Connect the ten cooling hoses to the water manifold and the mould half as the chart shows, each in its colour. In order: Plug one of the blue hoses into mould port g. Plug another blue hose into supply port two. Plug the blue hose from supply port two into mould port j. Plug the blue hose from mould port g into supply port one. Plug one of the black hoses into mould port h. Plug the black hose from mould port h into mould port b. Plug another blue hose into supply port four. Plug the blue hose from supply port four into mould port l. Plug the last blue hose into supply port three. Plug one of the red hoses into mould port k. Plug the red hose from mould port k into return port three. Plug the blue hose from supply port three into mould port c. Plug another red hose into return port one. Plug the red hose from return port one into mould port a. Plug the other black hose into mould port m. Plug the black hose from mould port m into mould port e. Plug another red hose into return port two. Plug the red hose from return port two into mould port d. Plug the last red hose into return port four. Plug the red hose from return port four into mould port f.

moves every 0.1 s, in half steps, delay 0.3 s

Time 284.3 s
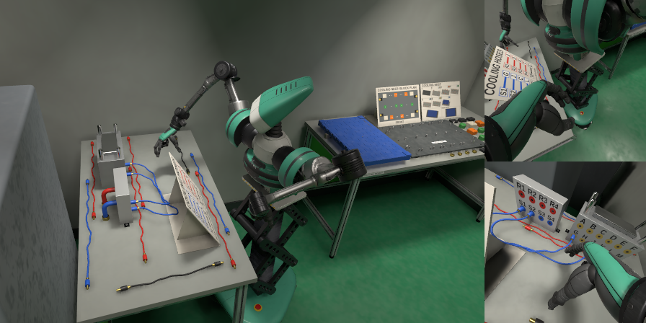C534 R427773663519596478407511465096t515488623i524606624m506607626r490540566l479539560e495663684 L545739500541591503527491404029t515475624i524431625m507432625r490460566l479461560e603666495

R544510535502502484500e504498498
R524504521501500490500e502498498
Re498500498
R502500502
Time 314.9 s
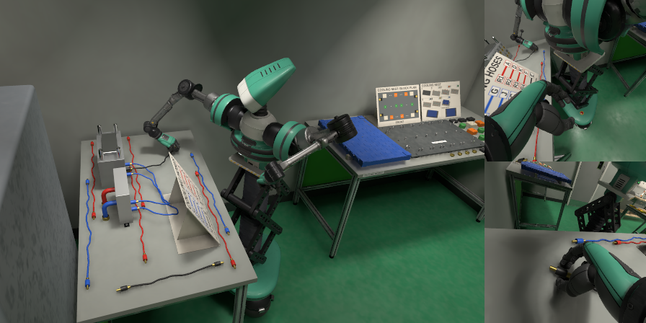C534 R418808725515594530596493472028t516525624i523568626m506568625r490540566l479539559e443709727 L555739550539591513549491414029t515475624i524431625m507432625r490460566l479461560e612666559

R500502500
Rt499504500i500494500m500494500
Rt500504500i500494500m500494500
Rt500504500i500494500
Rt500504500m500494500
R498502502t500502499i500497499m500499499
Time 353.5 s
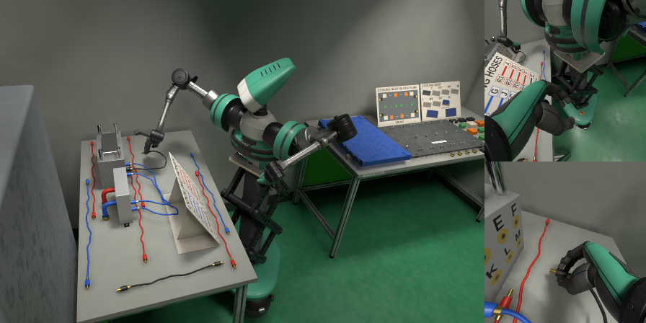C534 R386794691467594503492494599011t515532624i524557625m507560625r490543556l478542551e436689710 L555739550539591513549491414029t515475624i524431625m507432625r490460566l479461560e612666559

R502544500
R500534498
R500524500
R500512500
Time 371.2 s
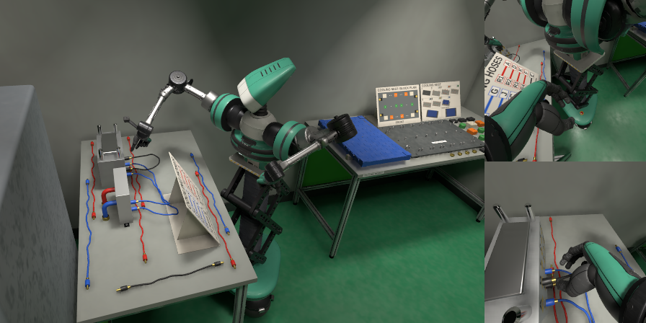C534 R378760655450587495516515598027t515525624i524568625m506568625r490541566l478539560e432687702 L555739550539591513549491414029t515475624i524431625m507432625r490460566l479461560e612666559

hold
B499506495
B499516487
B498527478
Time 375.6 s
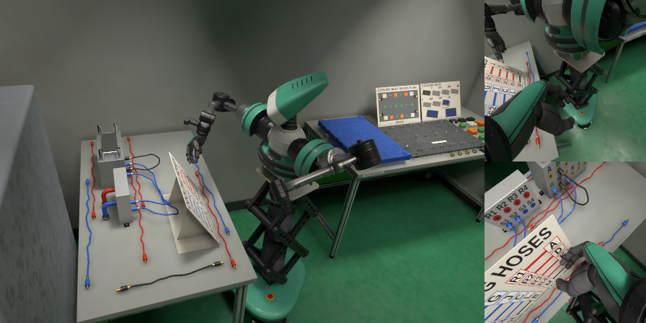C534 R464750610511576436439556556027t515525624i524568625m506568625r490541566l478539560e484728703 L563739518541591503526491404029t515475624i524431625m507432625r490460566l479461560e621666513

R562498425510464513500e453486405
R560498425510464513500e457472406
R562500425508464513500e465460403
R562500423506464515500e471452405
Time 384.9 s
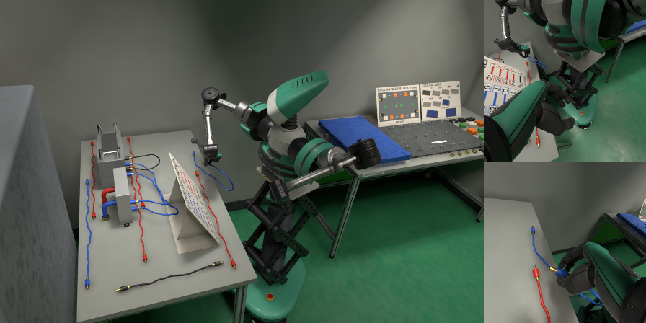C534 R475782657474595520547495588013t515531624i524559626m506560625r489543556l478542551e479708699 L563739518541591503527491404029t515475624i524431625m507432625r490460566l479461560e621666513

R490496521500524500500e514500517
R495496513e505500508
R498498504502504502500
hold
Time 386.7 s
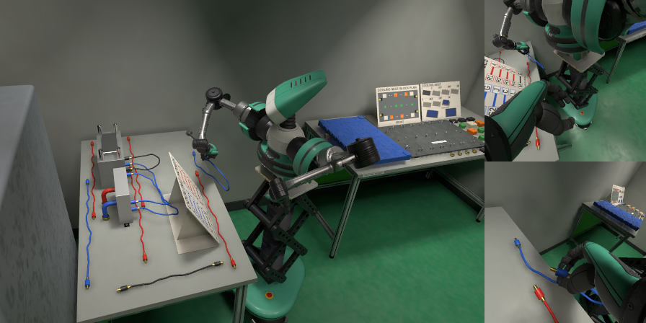C534 R472781665479594527568495573013t515531624i524559626m506560625r489543556l478542551e480710707 L563739521541591503528491404029t515475624i524431625m507432625r490460566l479461560e621666517

R515498489500502500500 B499489506
R517498488500504500500 B499488507
R517500487 B499487507
R519500487500504500500 B499486507
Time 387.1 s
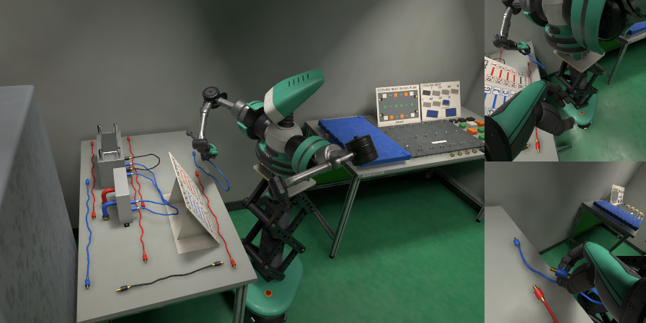C534 R472781665479594526568495573013t515531624i524559626m506560625r489543556l478542551e475709708 L562739525541591504529491405029t515475624i524431625m507432625r490460566l479461560e620666522

R519500487 B499486507
R519500487 B498485508
R521500485500504500500 B498485508
R523498485 B499484508
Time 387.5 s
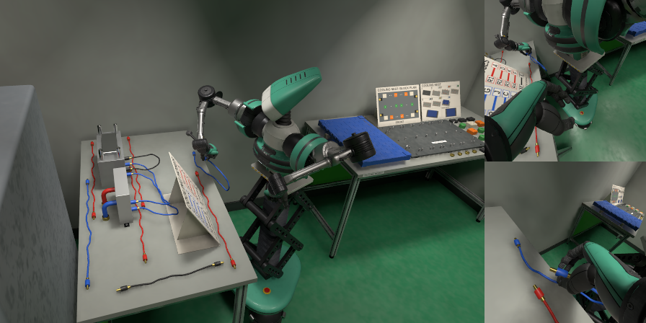C534 R473781665479594526568495573013t515531624i524559625m506560625r489543556l478542551e468708707 L561739530541591505531491405029t515475624i524431625m507432625r490460566l479461560e619666528

R523498485500504500500e489484479 B499483509
R521500483498504498500 B498483509
R521500483498504500500 B498483509
R526500483500504500500 B499483509
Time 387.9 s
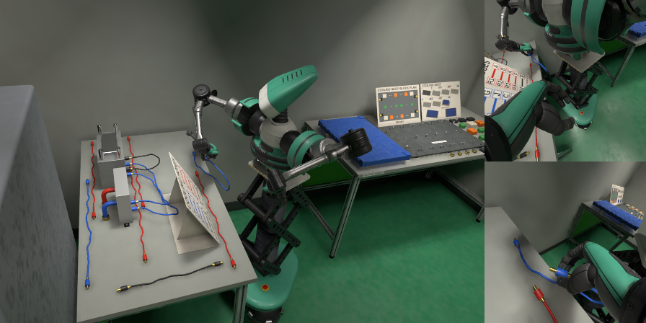C534 R473780665479594526568495573013t515531624i524559625m506560625r489543556l478542551e460706706 L560739535541591506533491406029t515475624i524431625m507432625r490460566l479461560e618666534

R526498481500504500500 B499482510
R522500482500504498500 B498482510
R522500482500504498500 B498482510
R524500484500504500500 B498482510
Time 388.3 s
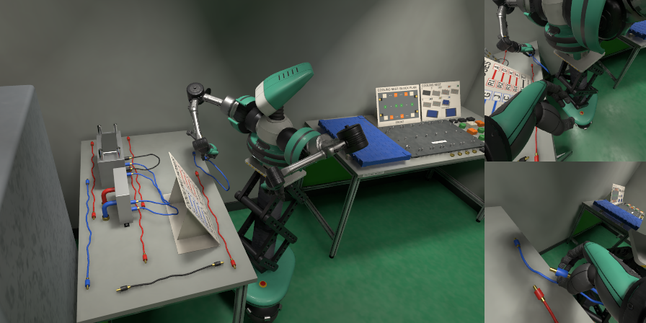C534 R473780665479594526569495573013t515531624i524559625m506560625r489543556l478542551e452704704 L559739541541591507536491407029t515475624i524431625m507432625r490460566l479461560e617666542

R526498482498504500500 B498481509
R524500482498504500500 B498481509
R524500482500504500500 B499482510
R522500483500504500500 B499483510
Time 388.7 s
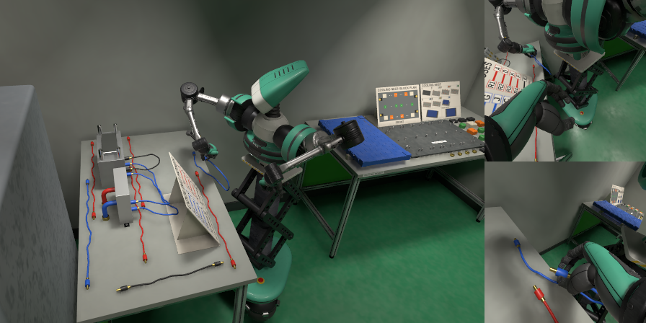C534 R473780665479594526568495573013t515531624i524559625m506560625r489543556l478542551e444703702 L557739547540591508538491408029t515475624i524431625m507432625r490460566l479461560e615666550

R523500481500504500500 B498483509
R525500483500504498500e497490468 B498483509
R525498483500504500500e495492472 B499482509
R523498485500504500500e497496474 B499483509
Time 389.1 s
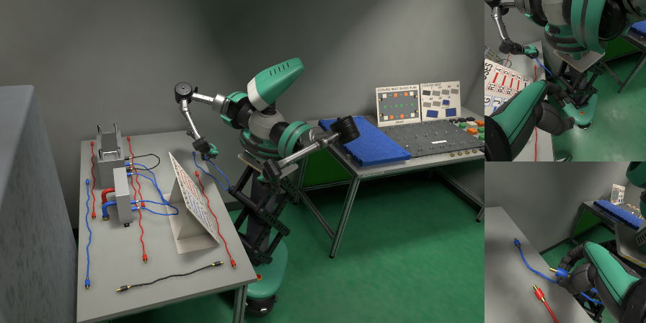C534 R473781665479594526568495573013t515531624i524559625m506560625r489543556l478542551e437703699 L555739553540591509541491409029t515475624i524431625m507432625r490460566l479461560e613666557

R519500485500504500500i499493498m500494497 B498484509
R519500485500504500500 B498484508
R523498484498504500500i499494498 B499484508
R521500486 B499486508
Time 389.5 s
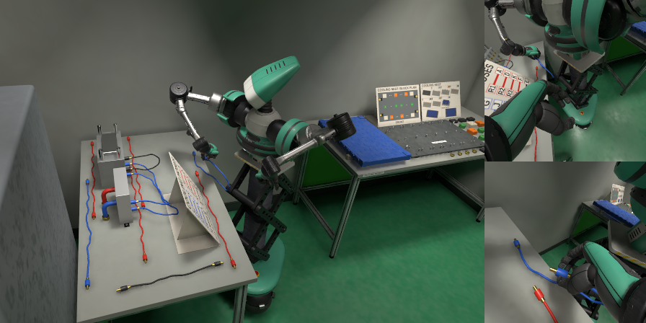C534 R473781665479594526569495573013t515531624i524558625m506560625r489543556l478542551e431702695 L553739559540591510543491410029t515475624i524431625m507432625r490460566l479461560e611666565

R517500485500502498500 B499487508
R517500485500504498500 B498487507
R517500488500504500500 B499487506
R515498489 B499488506
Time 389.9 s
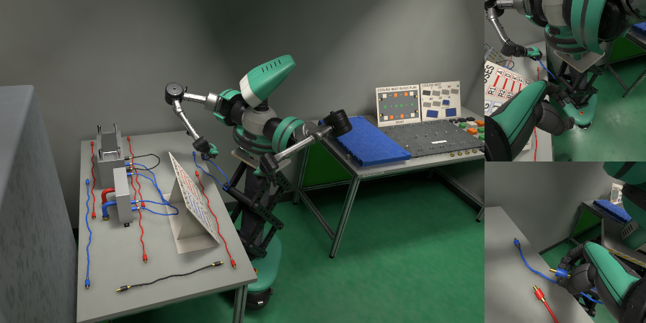C534 R473781665479594526568495573013t515531624i524558625m507560625r489543556l478542551e426702692 L551739563540591511545491411029t515475624i524431625m507432625r490460566l479461560e609666571

R515498490500502500500 B499489506
R513500489 B499490506
R513500491500502500500 B499491505
R513500491500502500500 B499492504
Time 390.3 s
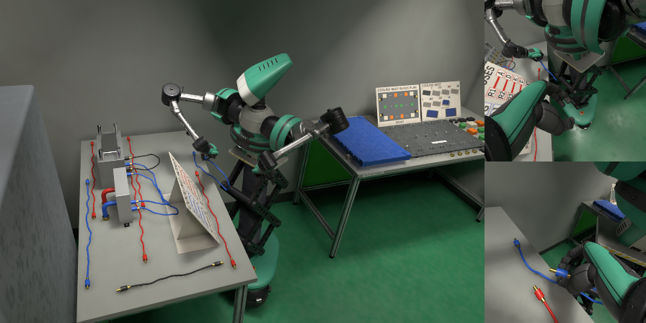C534 R473780665479594526568495573013t515531624i524558625m507560625r489543556l478542551e422702689 L550739568539591512547491412029t515475624i524431625m507432625r490460566l479461560e608666576

R511500493 B499492504
R509498493498502500500 B500493503
R507498495 B499494503
R504500497500502500500 B499496502
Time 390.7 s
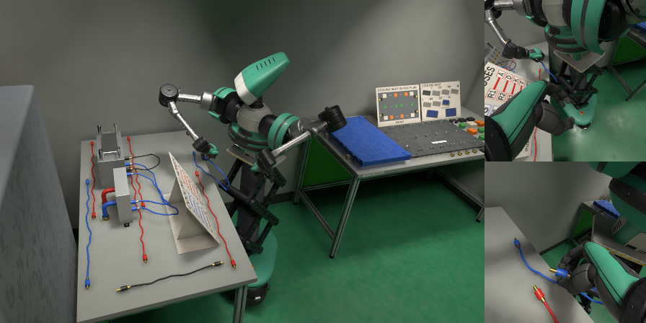C534 R473781665479594527569495572013t515531624i524558625m507560625r489543556l478542551e420702688 L549739570539591512548491413029t515475624i524431625m507432625r490460566l479461560e606666579

R506500497 B500497502
B500498501
hold
R500500498
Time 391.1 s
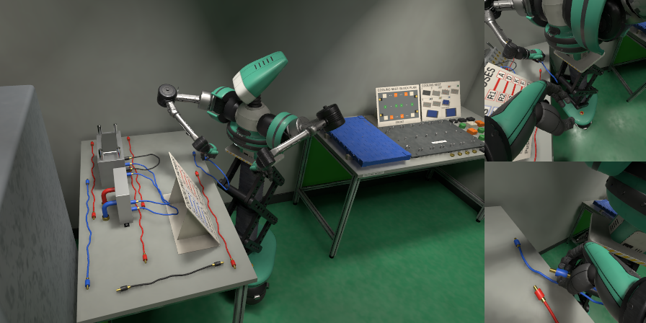C534 R473781665480594526569495572013t515531624i524558625m507560625r489543556l478542551e419702687 L548739572539591512549491413029t515475624i524431625m507432625r490460566l479461560e606666581

hold
hold
R500472500500498500500
R498442502500496500500
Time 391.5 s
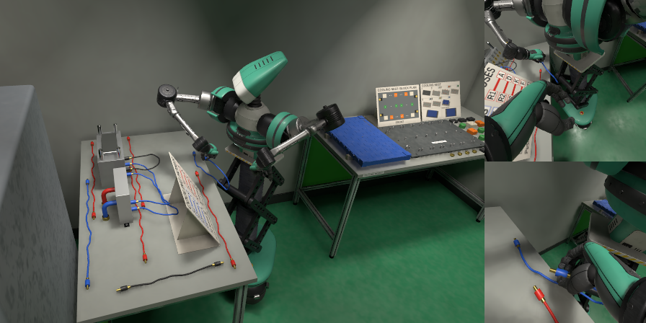C534 R473781665479594526569495572013t515531624i524558625m507560625r489543556l478542551e419702687 L548739573539591513549491413029t515475624i524431625m507432625r490460566l479461560e606666582

R496414501500496500500
R492400501500494500500t502516495m499493497
R477398493500492498500t502517494i498493498m499492497
R456408482500488498500t503519493i498492497m499491496
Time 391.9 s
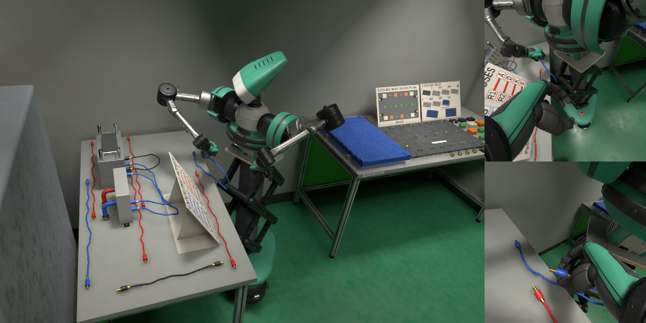C534 R473773665479594526568495574013t515531624i524558625m507560625r489543556l478542551e419698690 L548739572539591513549491413029t515475624i524431625m507432625r490460566l479461560e606666582

R432436467500486500500e506478515
R413464456500486500500t502518494i498490497e503488504
R401486452502486498500t501517494e501498496
R398496450502486498500e506486485
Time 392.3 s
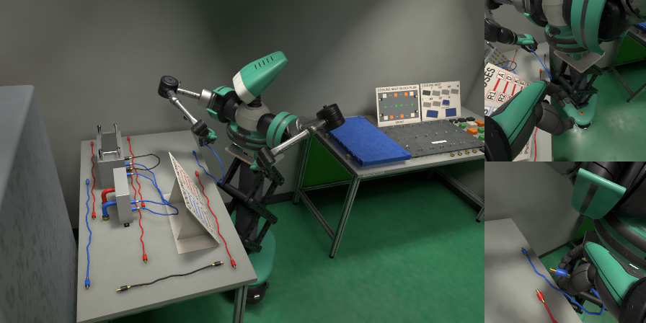C534 R467753663479595523562495578012t516533624i524559626m506561625r489543556l478542551e420692697 L548739573539591513549491413029t515475624i524431625m507432625r490460566l479461560e606666582

R400500450500486500500e511476477
R400500450498484502500e512476473
R400500448498480500500e510484467
R401500444498476500500e514480459
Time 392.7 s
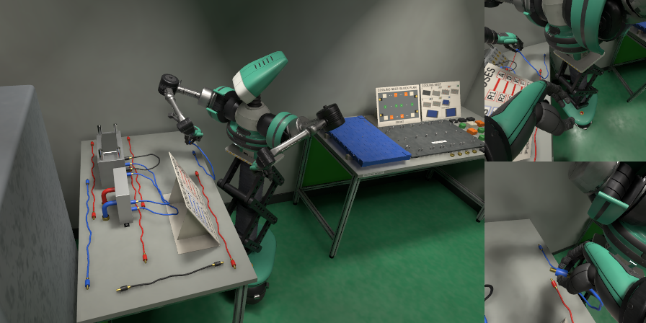C534 R447750653478595522555494583012t516533624i524559626m506561625r489543556l478542551e421689695 L548739572539591513549491413029t515475624i524431625m507432625r490460566l479461560e606666582

R403500443498472500500e517480452
R405498439498468498500e519482448
R410500437498464498500e517494448
R411500438498460498500e513506449
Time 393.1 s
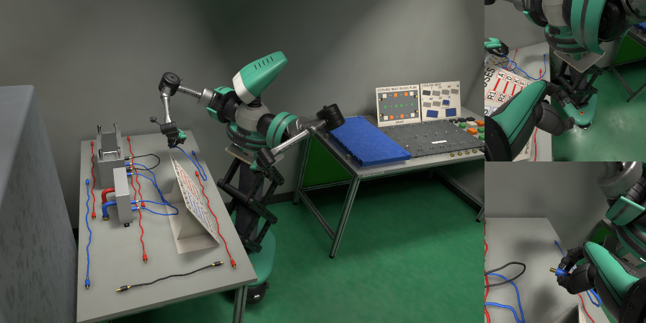C534 R426750642477596517543494590012t516533624i524559626m506561625r489543556l478542551e424685687 L548739573539591513549491413029t515475624i524431625m507432625r490460566l479461560e606666582

R411500438499460496500e513510451
R413500438499460496500
R433502443498460498500
R460500450498458498500
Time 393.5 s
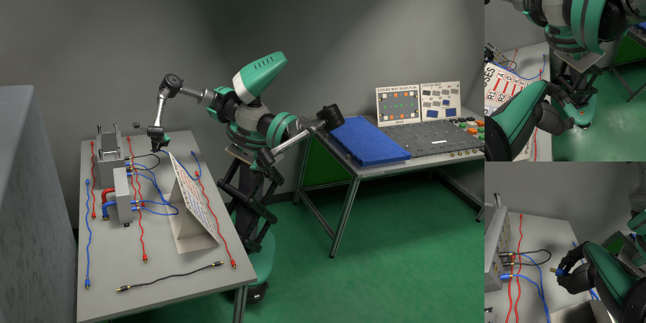C534 R408750630476597510519494598012t516533624i524559626m506561625r489543556l478542551e426686676 L548739572539591513549491413029t515475624i524431625m507432625r490460566l479461560e606666582

R499504462499458496500
R529516476501462496500t500517494
R534552486500470498500
R523586493500480500500
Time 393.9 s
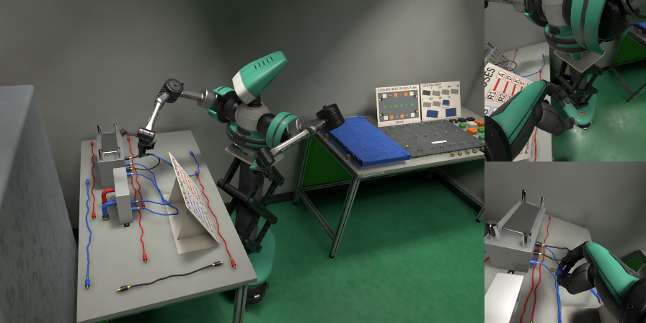C534 R396750619478598503491495599012t516533624i524559626m506561625r489543556l478542551e428687670 L548739572539591513549491413029t515475624i524431625m507432625r490460566l479461560e606666582

R510608497500488500500
R504612499500494498500
R502612500500496498500
R500606500498496500500
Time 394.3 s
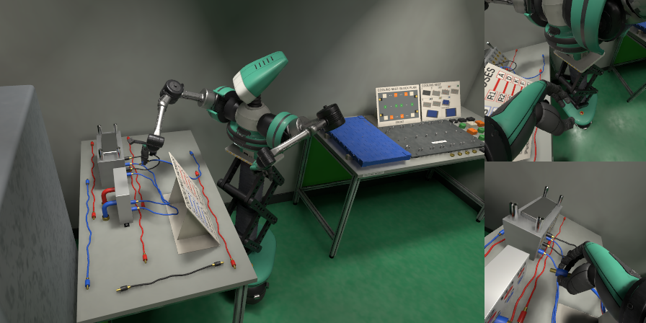C534 R402763616479598500472494596012t515532624i523558626m506561625r489543556l478542551e427692669 L548739573539591513549491413029t515475624i524431625m507432625r490460566l479461560e606666582

R500588502498496500500
R502564502
R502532500500498500500
R500510500
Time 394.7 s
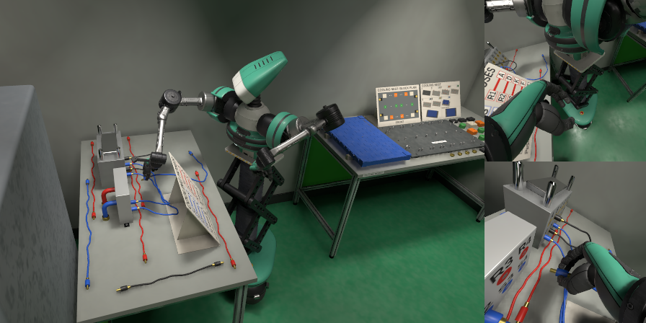C534 R402786615480598499469495595012t515532624i523558626m506561625r489543556l478542551e427703665 L548739572539591513549491413029t515475624i524431625m507432625r490460566l479461560e606666582

Rt500511497i499494498m500493497
hold
hold
hold
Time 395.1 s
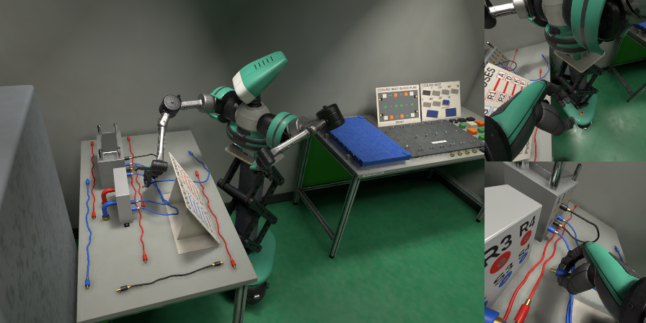C534 R402792616480598499468494595012t515532624i523558626m506561625r489543556l478542551e427706664 L548739572539591513549491413029t515475624i524431625m507432625r490460566l479461560e606666582

hold
R500500502
R494500517498508500500
R485504536498514500500
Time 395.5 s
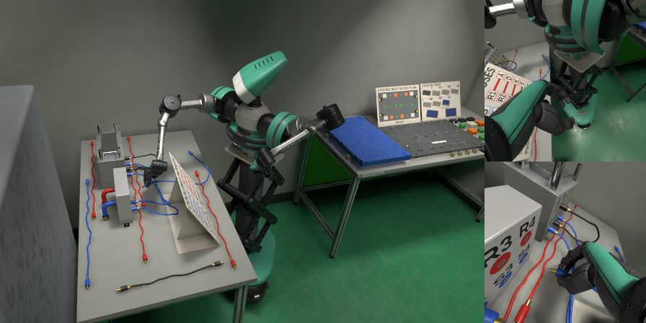C534 R402792616480598499468495595013t515532624i523558626m506560625r489543556l478542551e427706664 L548739572539591513549491413029t515475624i524431625m507432625r490460566l479461560e606666582

R478510556498522500500
R479518568497526504500e475512551
R487530569497524506500e475524553
R496538562497520508500e480526542
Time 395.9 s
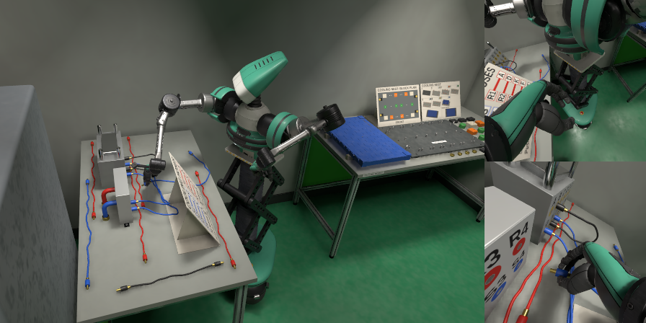C534 R399793622480598499477496597013t515532624i523558626m506560625r489543556l478542551e424706668 L548739572539591513549491413029t515475624i524431625m507432625r490460566l479461560e606666582

R500544542499514508500e491522521
R501544526499510506500e495532509
R501536510t502514496i499492497e497532504
R501524504e497528504
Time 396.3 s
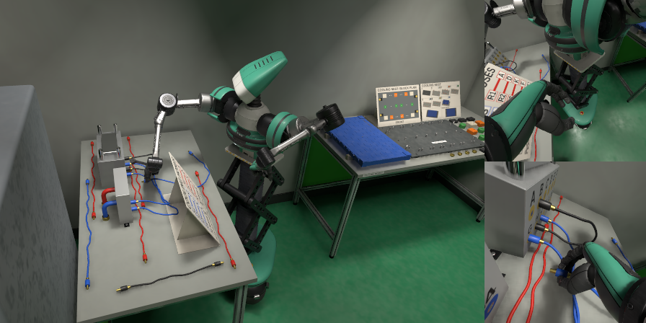C534 R398801634475597501492497600013t515532624i523558626m506560625r489543556l478542551e420710677 L548739573539591513549491413029t515475624i524431625m507432625r490460566l479461560e606666582

R502512500t502516495i499491497m500493497e500514500
Rt502517495i498491497m499492497
R502500500500500500500t502519494i498490497m499491497
Rm499491496
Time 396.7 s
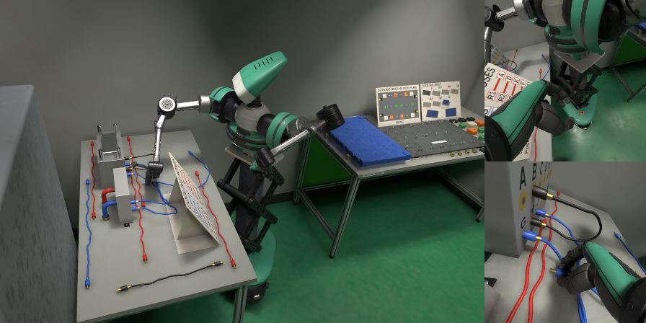C534 R397806636474597501494497600012t515532624i524557625m507560625r489543556l478542551e420715678 L548739572539591513549491413029t515475624i524431625m507432625r490460566l479461560e606666582

Rt502519494i498490496
Rt501516495i498493497m500493497r500500501l500500501
Rt501506498i499501499m500500499r500500503l501499503
Rt500495500i500510500m500508500r501498508l501498507
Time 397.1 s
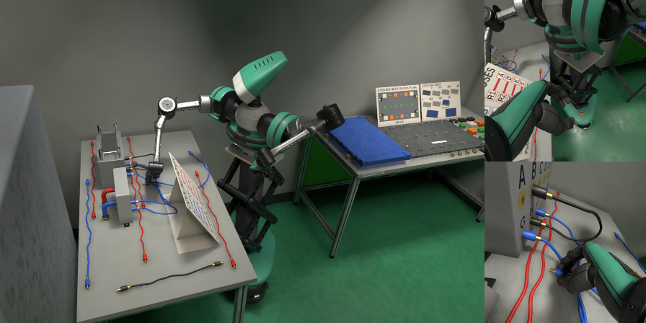C534 R397806636474597502494497600012t515532624i524557626m506560625r489543556l478542551e420715677 L548739572539591513549491413029t515475624i524431625m507432625r490460566l479461560e606666582

Rt500492500i501512500m500509500r500498505l501498505
Rt499491500i500511500m500510500r500499503
Rt500495500i500505500m499507500r500500502l500500502
Rm499505500l500500502
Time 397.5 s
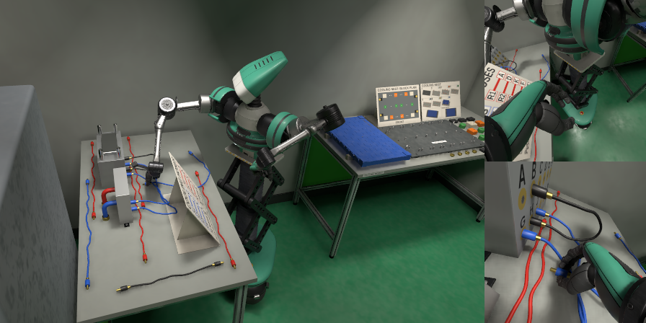C534 R398806636474597502494497600022t515528624i524565625m507566625r490541562l479540556e420715677 L548739572539591513549491413029t515475624i524431625m507432625r490460566l479461560e606666582

Rm499503501r500500502
R500504500r500500502l500500501
R500510500l500500501
R500510500i500499500m500500501r500499501
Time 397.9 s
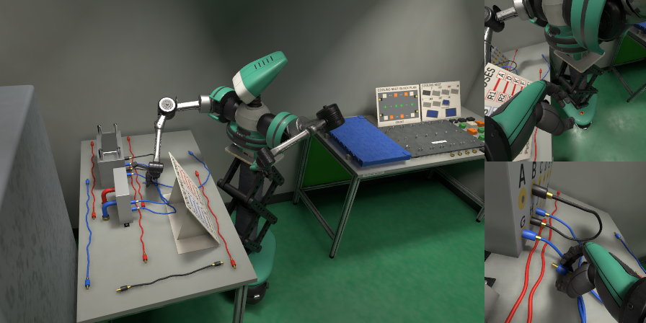C534 R398806636474597502494497600033t515523624i524570625m506572625r490541564l478539558e420715677 L548739572539591513549491413029t515475624i524431625m507432625r490460566l479461560e606666582

hold
hold
Rm499500500
R502502502
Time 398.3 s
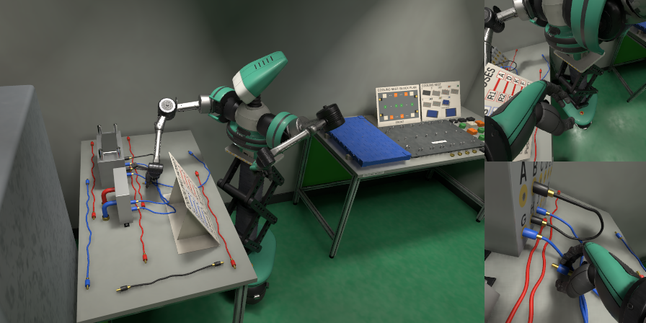C534 R397807636474597502494496600032t515523624i524570625m507571625r490540566l478539559e420716677 L548739572539591513549491413029t515475624i524431625m507432625r490460566l479461560e606666582

R503502508498494500500m499500500
R504502515498486500500m499500501
R504502515500488500500m499500501
R503502508500494500500i500501500
